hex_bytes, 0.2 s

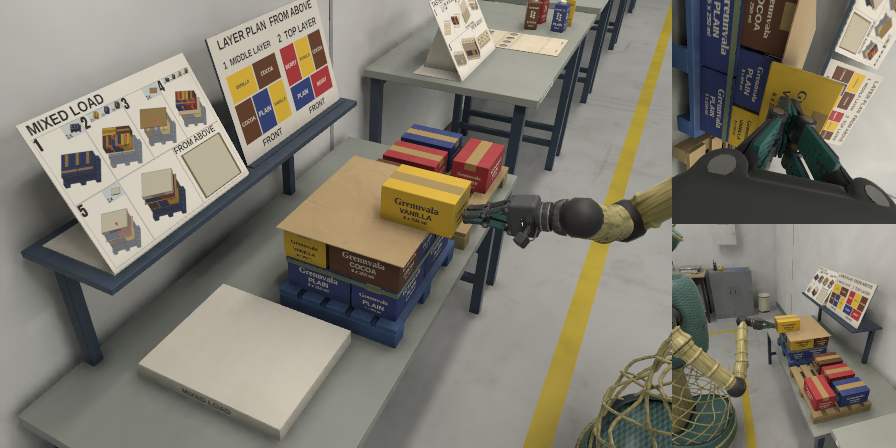R 305 751 1137, -85 26 46, -23 -97 12, 0. Base. Camera 1040, 0 56 83, 100 0 0

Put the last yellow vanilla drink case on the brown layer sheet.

80A83E909800800800FFF800800800
